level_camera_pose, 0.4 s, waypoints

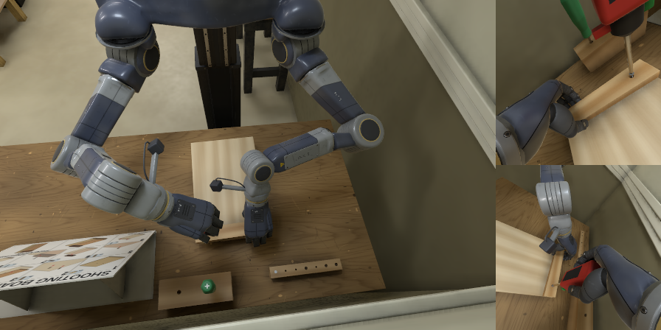R -96 591 162, -3 100 3, 99 3 -15, 35, tips 14 20 124, 22 70 126, 4 70 126, -11 69 121, -28 65 110. L 23 763 182, -4 100 8, -10 -8 99, 33, tips 14 -22 124, 20 -70 125, 3 -70 125, -13 -70 121, -28 -66 109. Base. Camera 819, 2 89 46, 100 -2 0
R476648290497600503599503485035t500500500i500500500m500500500r500500500l500500500 L506691295496600508490492599033t500500500i500500500m500500500r500500500l500500500 B500500500

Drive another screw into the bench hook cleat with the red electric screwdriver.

R476649290497600504599503485020t507547480i499474491m500485494r500494498 L506691295496600508490492599018t504456481i501525491m502515495r500504500l499500500
